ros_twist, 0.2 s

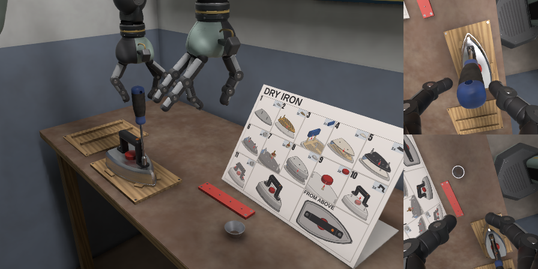R 381 -311 332, 0 0 -100, -90 43 0, 36, tips 0 -28 145, 23 102 130, 0 26 146, -23 102 129. L 429 -33 271, 0 0 -100, -89 46 0, 46, tips 0 33 144, 23 -102 129, 0 -31 146, -23 -103 129. Base. Camera -107 -692 550, 69 58 -43, 64 -77 -1

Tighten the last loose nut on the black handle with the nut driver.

right_twist: {linear: {x: 0.000, y: 0.000, z: 0.000}, angular: {x: 0.00, y: 0.00, z: 0.00}}
right_gripper: {position: 0.036}
right_thumb: {thumb_x: 0.000, thumb_y: 0.000, thumb_z: 0.000}
right_index: {index_x: 0.000, index_y: 0.000, index_z: 0.000}
right_middle: {middle_x: 0.000, middle_y: 0.000, middle_z: 0.000}
right_ring: {ring_x: 0.000, ring_y: 0.000, ring_z: 0.000}
left_twist: {linear: {x: -0.002, y: -0.002, z: 0.001}, angular: {x: 0.01, y: 0.01, z: 0.01}}
left_gripper: {position: 0.039}
left_thumb: {thumb_x: 0.000, thumb_y: -0.021, thumb_z: 0.000}
left_index: {index_x: 0.000, index_y: 0.000, index_z: 0.000}
left_middle: {middle_x: 0.000, middle_y: 0.027, middle_z: 0.000}
left_ring: {ring_x: 0.000, ring_y: 0.000, ring_z: 0.000}
cmd_vel: {linear: {x: 0.000, y: 0.000}, angular: {z: 0.00}}
